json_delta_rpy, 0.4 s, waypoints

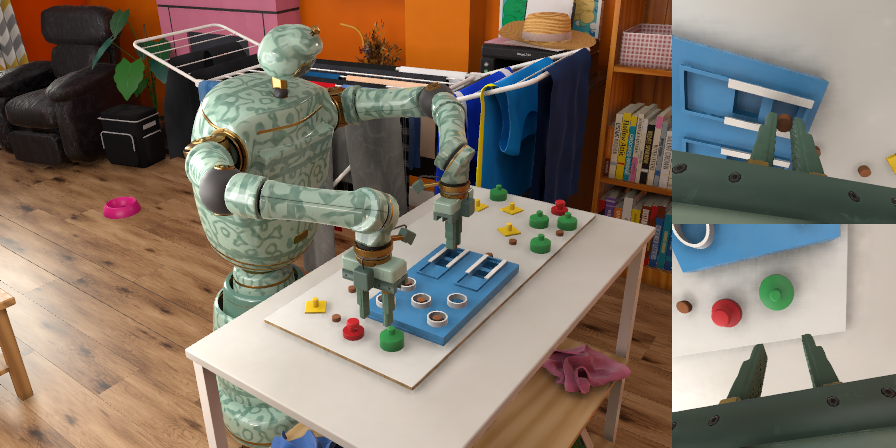R 642 -360 106, 0 0 -100, 100 -1 0, 41. L 597 41 67, 0 0 -100, 0 100 0, 17. Base. Camera 1222 -1212 786, -55 71 -43, 81 59 -6

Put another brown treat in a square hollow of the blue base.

{"right": {"position": {"x": 0.0, "y": 0.2, "z": 0.0}}, "left": {"position": {"x": -0.3, "y": -0.4, "z": -19.6}, "rotation": {"roll": 0.0, "pitch": 0.1, "yaw": 0.0}, "grip": 0.00}, "base": {"forward": 0.1, "left": -0.1, "turn_left": 0.0}}
